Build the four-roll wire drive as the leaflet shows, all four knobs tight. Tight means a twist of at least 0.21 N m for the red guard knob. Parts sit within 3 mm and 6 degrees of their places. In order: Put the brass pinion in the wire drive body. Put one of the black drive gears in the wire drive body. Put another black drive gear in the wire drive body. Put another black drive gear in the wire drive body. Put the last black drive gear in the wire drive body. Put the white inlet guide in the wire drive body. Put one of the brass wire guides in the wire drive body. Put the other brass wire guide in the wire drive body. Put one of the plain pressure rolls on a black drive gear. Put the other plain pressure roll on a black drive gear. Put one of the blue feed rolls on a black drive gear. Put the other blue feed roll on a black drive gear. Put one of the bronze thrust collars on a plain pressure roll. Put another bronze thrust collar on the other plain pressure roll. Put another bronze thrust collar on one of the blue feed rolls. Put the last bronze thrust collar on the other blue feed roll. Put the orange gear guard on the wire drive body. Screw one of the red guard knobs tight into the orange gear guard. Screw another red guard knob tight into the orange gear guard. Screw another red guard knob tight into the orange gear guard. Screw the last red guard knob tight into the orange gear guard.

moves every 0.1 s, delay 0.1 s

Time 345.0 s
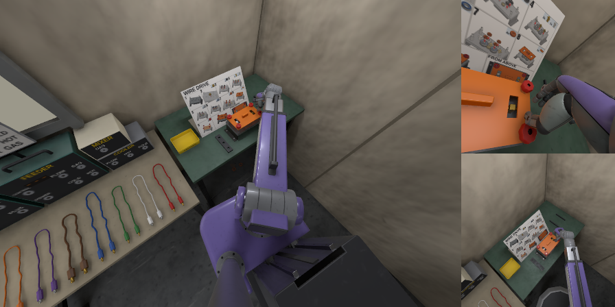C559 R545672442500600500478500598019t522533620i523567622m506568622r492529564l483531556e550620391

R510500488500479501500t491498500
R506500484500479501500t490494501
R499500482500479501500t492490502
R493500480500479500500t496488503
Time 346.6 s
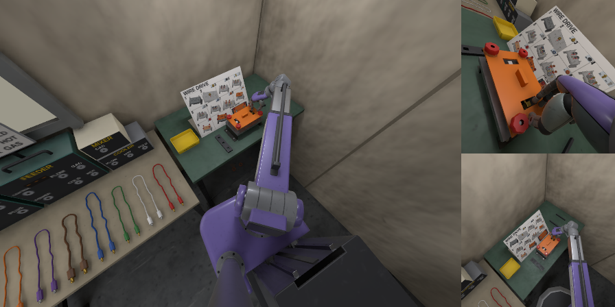C559 R540672440500600500404500527021t515531621i523567622m506568622r492529565l483531557e562621411

R519499485500490500500t500494501i500502500m500502500r499501506l500500508
R514499478500491500500i500502500m500501501r499502509l500500510
R508499480499493500500r499502507l500501509
R504499489r500501503l500501506
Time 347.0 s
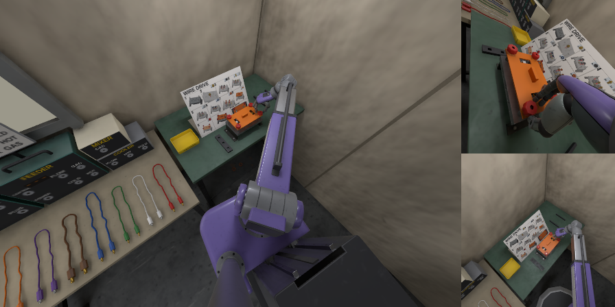C559 R546672433500600500401500515029t514526622i523570623m506569623r491531575l483531566e567621409

Rm501501500r500500502
Rr500500501l500501502
Rl500501502
hold
Rl500500502
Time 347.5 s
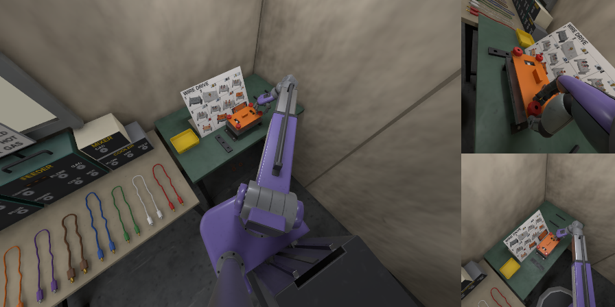C559 R546672433500600500401500514029t515526622i523570623m507570623r491531578l482532570e567620409

R500500499t500503500i500497500m500496500
R499500498501501500500t500504500i500496500m500495500
R499499498501502500500t500504500i500497500m500495500
R500499498t500504500i500501500m499500500
R501499499500502500500t501506498i500496499m499496498
Rt503517494i499489498m499490496r500499496l501500497
